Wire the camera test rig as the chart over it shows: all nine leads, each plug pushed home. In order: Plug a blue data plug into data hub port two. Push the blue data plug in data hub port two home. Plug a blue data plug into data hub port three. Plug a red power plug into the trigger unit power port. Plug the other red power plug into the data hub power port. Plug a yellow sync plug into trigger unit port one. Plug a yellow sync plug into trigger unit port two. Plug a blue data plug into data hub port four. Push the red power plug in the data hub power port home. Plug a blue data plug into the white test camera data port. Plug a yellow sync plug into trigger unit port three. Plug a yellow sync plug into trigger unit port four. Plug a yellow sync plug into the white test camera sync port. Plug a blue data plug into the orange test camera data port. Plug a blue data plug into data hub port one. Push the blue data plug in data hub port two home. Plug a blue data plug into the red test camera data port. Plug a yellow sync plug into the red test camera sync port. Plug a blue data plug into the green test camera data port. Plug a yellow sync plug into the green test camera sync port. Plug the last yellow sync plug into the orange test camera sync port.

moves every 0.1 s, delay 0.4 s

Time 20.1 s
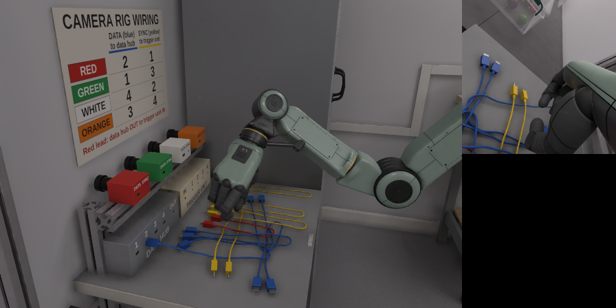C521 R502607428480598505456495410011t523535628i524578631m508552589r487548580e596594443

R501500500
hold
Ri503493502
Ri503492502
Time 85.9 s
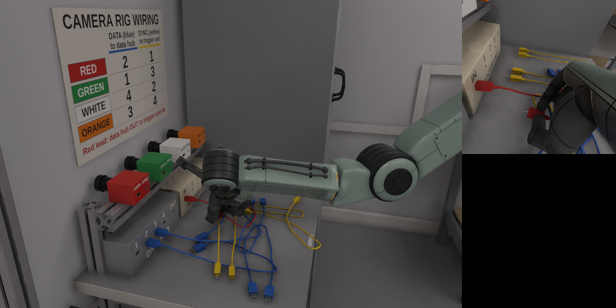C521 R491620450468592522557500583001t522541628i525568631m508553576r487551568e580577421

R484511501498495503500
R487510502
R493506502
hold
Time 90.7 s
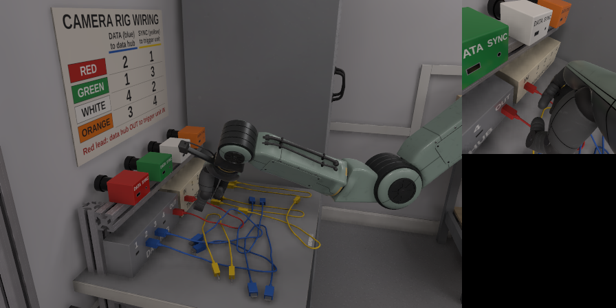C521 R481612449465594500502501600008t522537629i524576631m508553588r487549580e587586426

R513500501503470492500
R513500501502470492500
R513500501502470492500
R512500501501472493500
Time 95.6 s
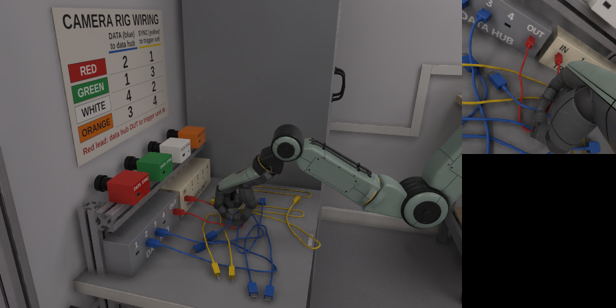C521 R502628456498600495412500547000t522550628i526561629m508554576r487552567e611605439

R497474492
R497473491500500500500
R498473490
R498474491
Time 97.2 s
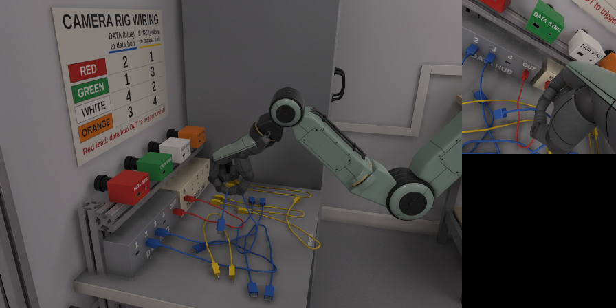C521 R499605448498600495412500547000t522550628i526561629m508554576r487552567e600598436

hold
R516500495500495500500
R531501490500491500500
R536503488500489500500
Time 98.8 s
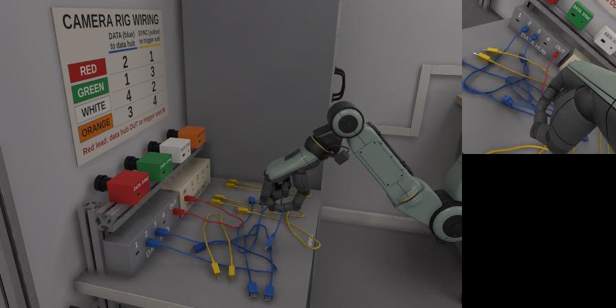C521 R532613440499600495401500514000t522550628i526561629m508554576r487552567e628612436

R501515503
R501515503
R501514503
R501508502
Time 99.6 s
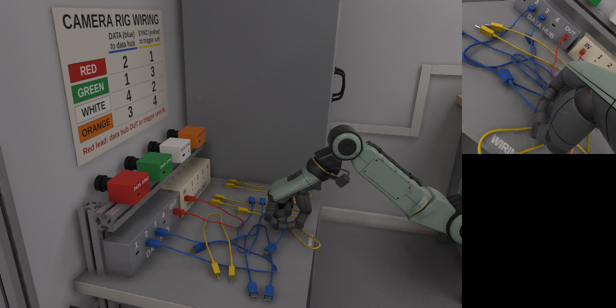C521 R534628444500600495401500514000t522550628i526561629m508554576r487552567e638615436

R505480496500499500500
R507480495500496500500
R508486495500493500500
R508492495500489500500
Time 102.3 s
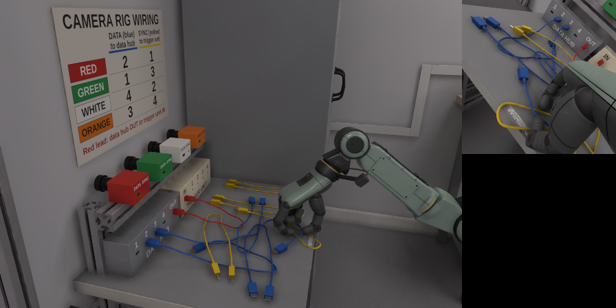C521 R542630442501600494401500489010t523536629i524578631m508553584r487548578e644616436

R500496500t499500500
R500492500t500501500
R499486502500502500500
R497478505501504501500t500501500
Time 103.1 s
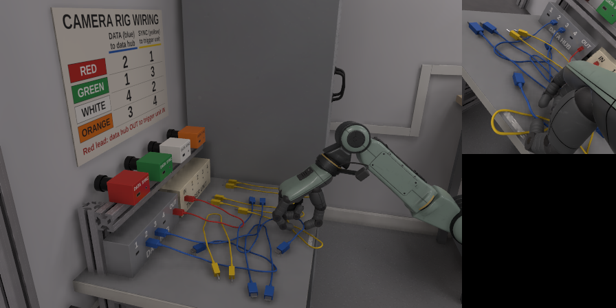C521 R541625443500600495400500491012t522535629i524578631m508552589r487548579e642616437

R479481533501529506500
R478490534500531507500
R478496535500532508500
R478499535500532509500
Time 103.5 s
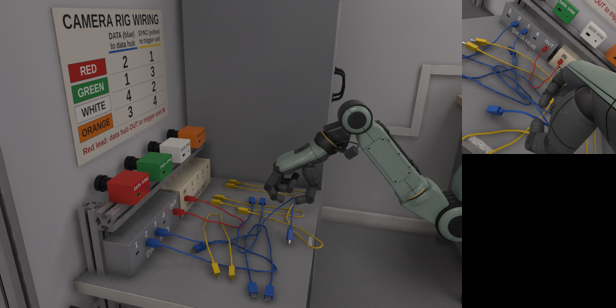C521 R535611452493600497402493520011t522535629i524578631m508552589r487548579e634614438

R478501535499532509500
R478501535497532510500
R477501535496531511500
R477502535496531511500
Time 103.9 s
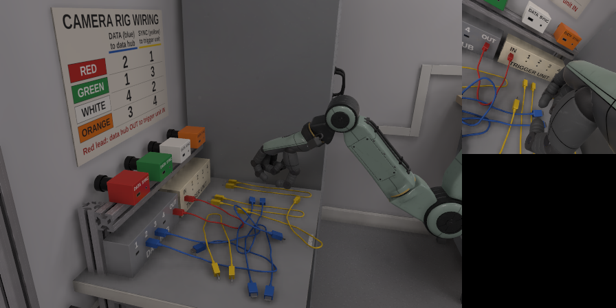C521 R525606468482598502424485563011t522535629i524578631m508552589r487548579e626611439

R477503536495531511500
R477505536494530511500
R478508534493529511500
R480511532492527511500
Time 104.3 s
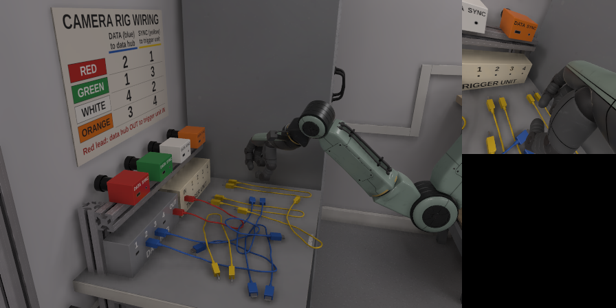C521 R515606484470595508465481592011t522535629i524578631m508552589r487548579e618608440

R484517526494522509500
R489523517496514506500
R495521509498508504500
R499510503
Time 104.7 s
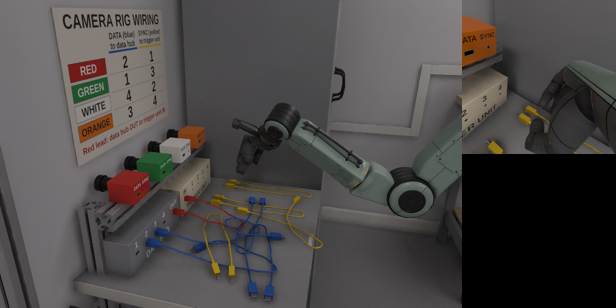C521 R504609499459590514512490599011t522535629i524578631m508552589r487548579e605601444

hold
R500501500
hold
hold
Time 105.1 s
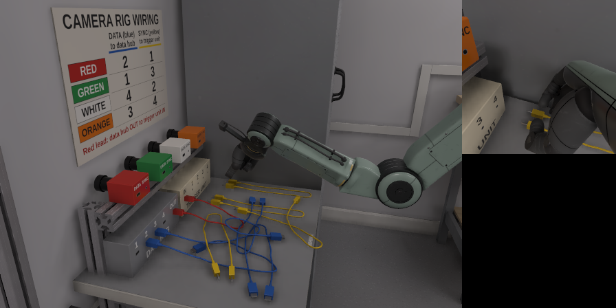C521 R500616506455587517531498595011t522535629i524578631m508552589r487548579e600596447

R488510494498500500500i500499499
R476519489497500501500t500504498i500495498m500500499r500500499
R476522492498500501500t500501499i500499499m500500501r500500501
R483520497t501504499i501496499m500500498r500500498
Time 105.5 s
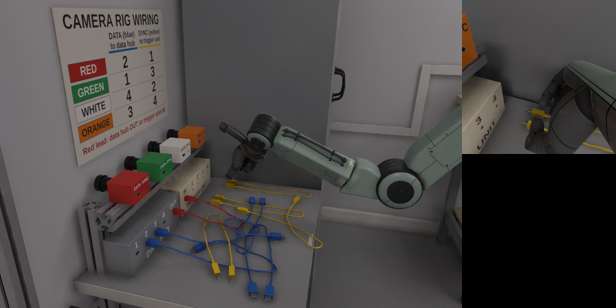C521 R500617506455587517531497595011t522535629i524578631m508552589r487548579e600596447

R491517500t500499501i500502501m500500501r500500501
R498513500
R506508498i499502501
R514503497
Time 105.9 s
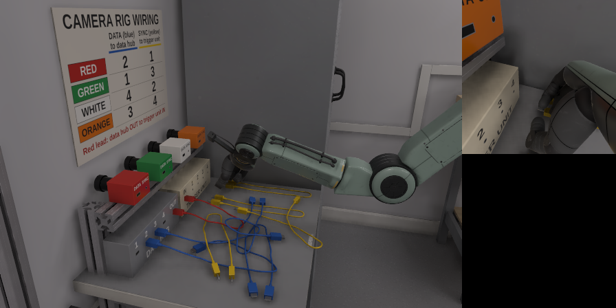C521 R491625503454588515532500595008t522537628i524576630m508552589r487548579e595593446

R517502496
R517502495
R517502495
R518502495
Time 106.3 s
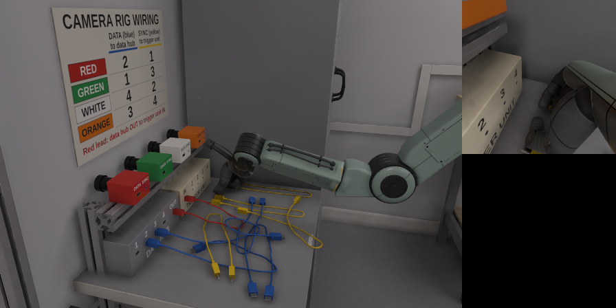C521 R492629503454587515531501595008t523537628i524577630m508552590r487548580e595593446

R517502496499500500500
R517502496
R517501496
R515498496
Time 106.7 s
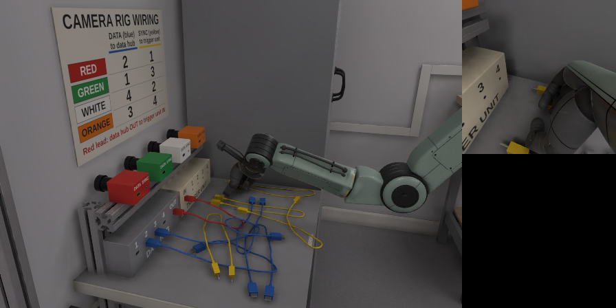C521 R499629501454587515531500595009t522536628i523577630m508552590r487548580e601598445

R509490498
R501484498500501499500
R483487492500503499500
R466494486499505498500
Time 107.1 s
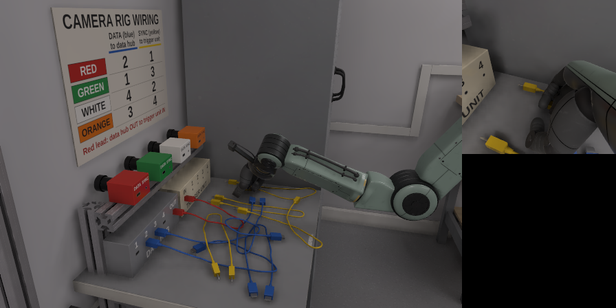C521 R506629499454587514531501595009t522536628i523576630m508552590r487548580e608602443

R460497483499506497500
R462497484499506497500
R469502489499504499500
R476508496500502500500
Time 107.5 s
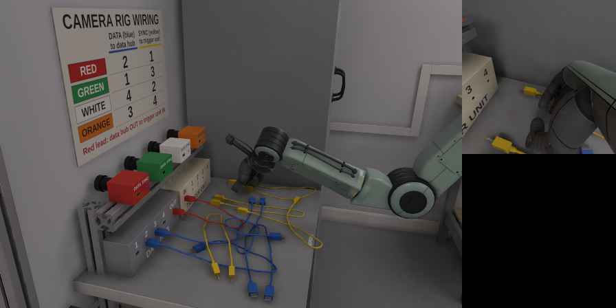C521 R502624496455588515534501594009t522536628i523577631m508552590r487548580e605601443

R486514499
R494515500499500500500
R505511499
R514503496
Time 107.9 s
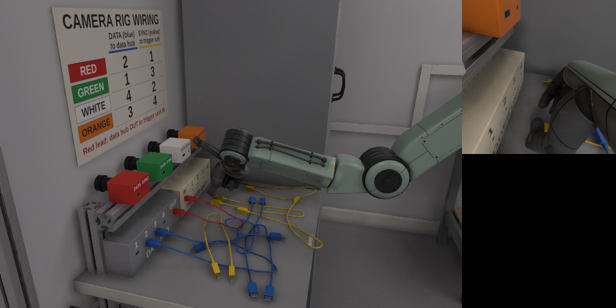C521 R487624491459590518541501591009t522536628i523577631m508552590r487548580e588587441

R519501493
R518501493
R518501494
R518501494
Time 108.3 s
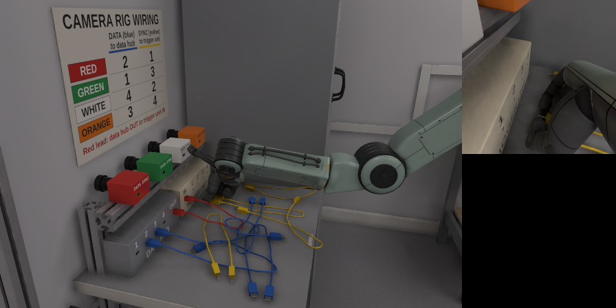C521 R486629490460590518542501591009t523536628i523577631m508552590r487548580e585584441

R517500493
R517499493
R512492496
R505483498t499500500
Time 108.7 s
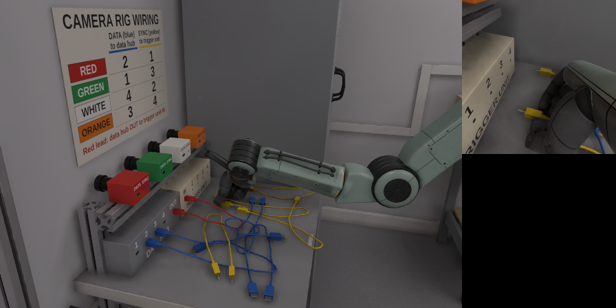C521 R494629487459590517542501591009t523536628i523577631m508552590r487548580e592591439

R501485496501494499500
R499492492502486499500
R499497490502482499500
R500498490502481499500
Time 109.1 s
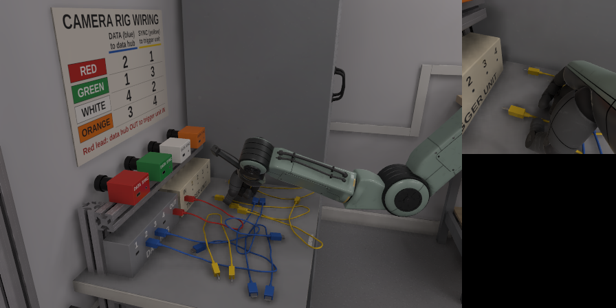C521 R500627485459590517542501591009t522536628i523577631m508552590r487548580e598596438

R500498491501481499500
R499498491501481499500
R499498491502481499500
R499497490502482499500
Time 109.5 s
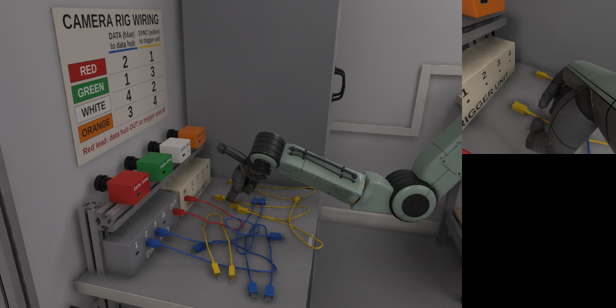C521 R500623481458590511521498598009t522536628i523577631m508552590r487548580e602599437

R499497490501482499500
R499498491501481499500
R499498491501482499500
R498497490501482500500
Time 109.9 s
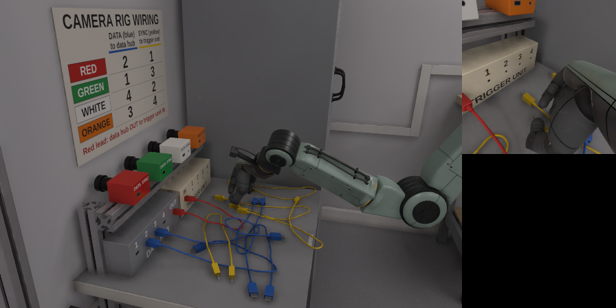C521 R500622476458591500492496600009t522536628i523577631m508552590r487548580e610604438

R498498490501481500500
R499498490501481499500
R499497490502482499500
R498498491502482499500
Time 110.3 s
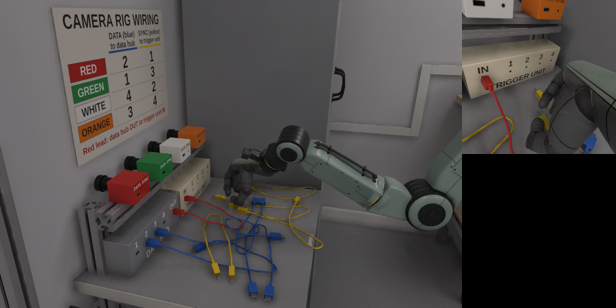C521 R499621471461592491464494593009t522536628i523577631m508552590r487548580e614606439

R498498490501481499500
R498497490501481499500
R498497490501482499500
R498497490501482499500
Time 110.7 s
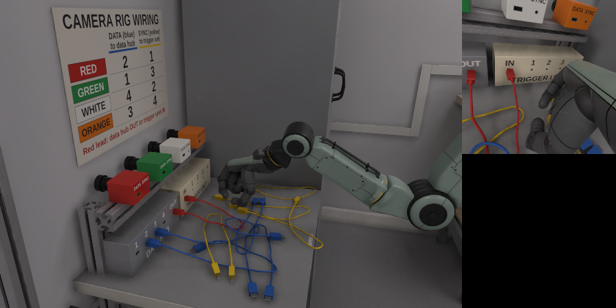C521 R499620466467593483439493579009t522536628i523577631m508552590r487548580e616607440

R498498490501482499500
R498498490501482499500
R498498490501481499500
R498497490501481499500
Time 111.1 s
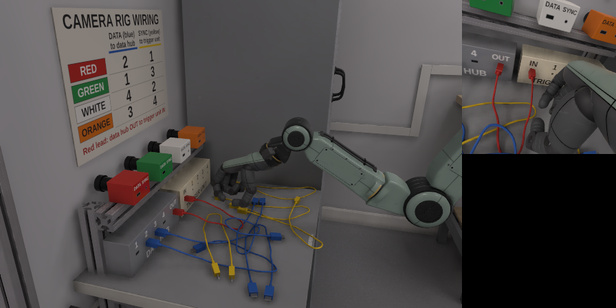C521 R498619461474594476418492557009t522536628i523577631m508552590r487548580e616607443

R498498489501482498500
R498498489501482498500
R498498489501481499500
R498497489501481499500
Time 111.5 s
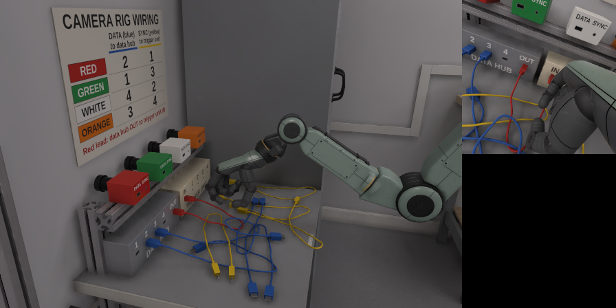C521 R497618457483595472405492531009t522536628i523577631m508552590r487548580e613605446

R498497488501483499500
R497497487501484499500
R497498479501487499500
R497499470500492499500
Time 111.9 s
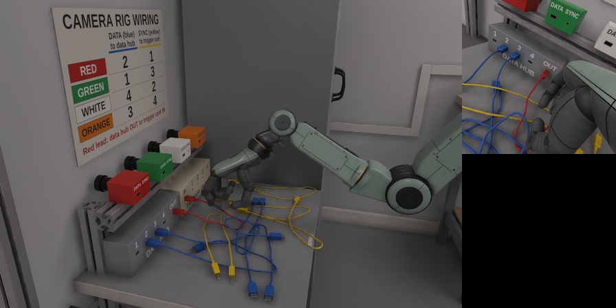C521 R497617451494596471400494502009t522536628i523577631m508552590r487548580e607601449

R497500462
R496499458500499500500
R496500456
R496500456
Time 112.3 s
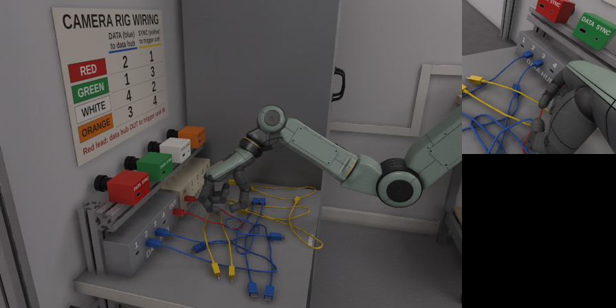C521 R496617443502596473402496480009t522536628i523577631m508552590r487548580e601597449

R496500456
R496499457
R498499471
R500500490
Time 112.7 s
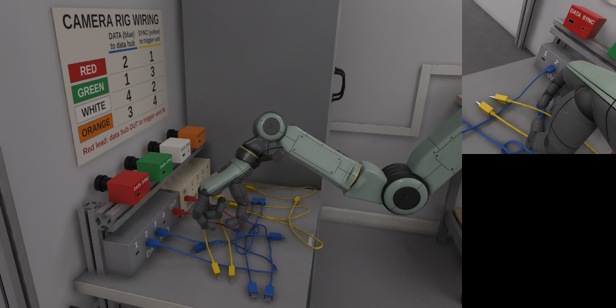C521 R495617425503596473402496478009t522536628i523577631m508552590r487548580e600597442

hold
R500500501
hold
R498503499504498501500
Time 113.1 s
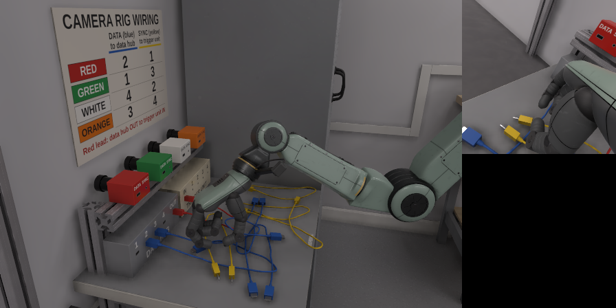C521 R493616409503596473402497478009t522536628i523577631m508552590r487548580e600597434

R497507498509497503500
R497512498509497503500
R498518498
R498519498
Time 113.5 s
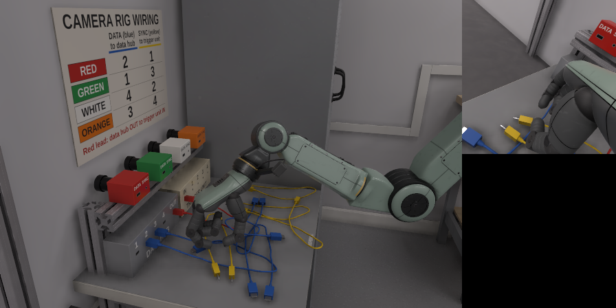C521 R493617410502596473402496478009t522536628i523577631m508552590r487548580e600598434

R498517497501500500500
R499514497
R500512499
R500507501
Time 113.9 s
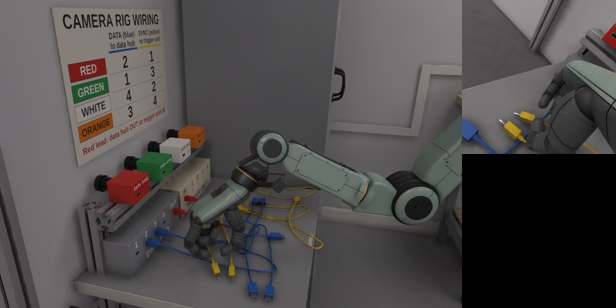C521 R492623409500598483403496474009t522536628i523577631m508552590r487548580e600598432

R500503501
hold
hold
Rt501500500
